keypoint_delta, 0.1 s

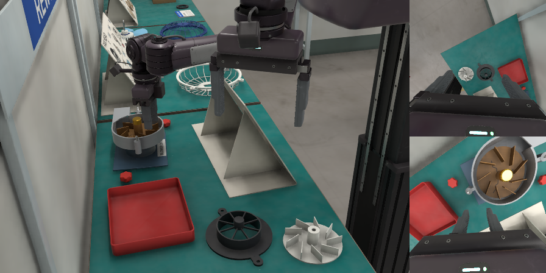R -172 583 1100, 1 100 -1, 22 0 98, 38. L 67 306 595, 0 100 0, -94 0 34, 110. Base. Camera 1514, -2 50 86, 100 4 0

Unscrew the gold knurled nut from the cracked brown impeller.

R472498543492499502506499498 L500500500 B500500500
